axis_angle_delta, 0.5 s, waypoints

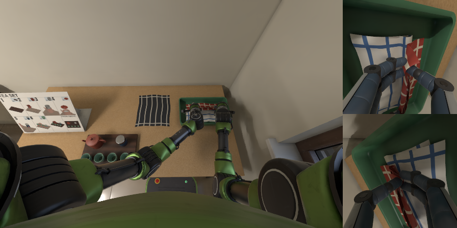R 600 -321 821, 44 -12 -89, -86 23 -45, 0, tips 0 -4 141, 12 8 144, -12 7 144. L 585 -142 820, 44 -4 -90, 90 1 44, 0, tips 0 17 142, 12 4 144, -12 5 143. Base. Camera 99 0 1655, 48 1 -88, 2 -100 0

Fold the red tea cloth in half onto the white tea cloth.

right position: -1.3 0.0 -0.6; rotation: -0.21 0.90 -0.37 0.1; thumb: 0.0 2.0 -1.2; index: 0.0 -1.8 -0.8; middle: 0.0 -1.7 -0.8
left position: -1.3 0.0 -0.6; rotation: 0.02 0.65 0.76 0.1; thumb: 0.0 -2.3 -1.2; index: 0.0 1.8 -1.1; middle: 0.0 1.6 -1.0
base: 0.0 0.0 0.0
